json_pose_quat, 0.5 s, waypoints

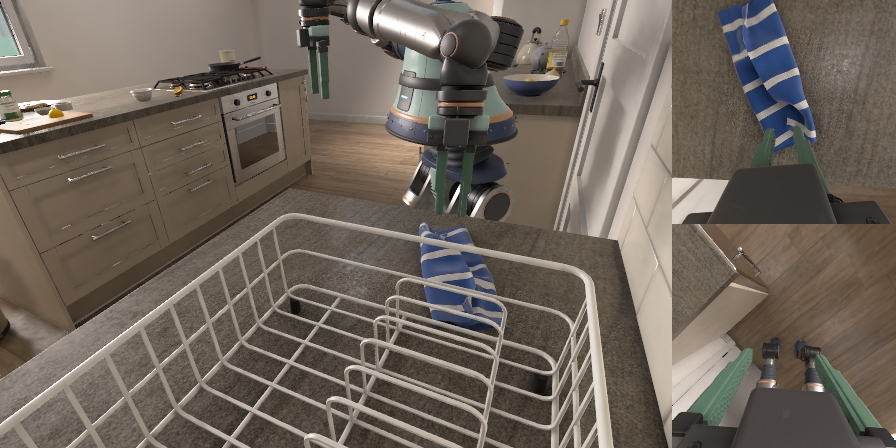R 404 74 1093, 0 0 -100, 0 -100 0, 80. L 331 536 973, 10 15 -98, 79 -62 -1, 22. Camera 650 995 1236, -24 -85 -47, -95 30 -5
{"right": {"position": [0.404, 0.074, 1.093], "rotation": [0.000, -1.000, 0.000, 0.000], "gripper": 0.080}, "left": {"position": [0.331, 0.536, 0.973], "rotation": [0.044, -0.896, -0.435, -0.076], "gripper": 0.022}}

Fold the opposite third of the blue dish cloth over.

{"left": {"position": [0.337, 0.532, 0.927], "rotation": [0.034, -0.941, -0.326, -0.078]}}
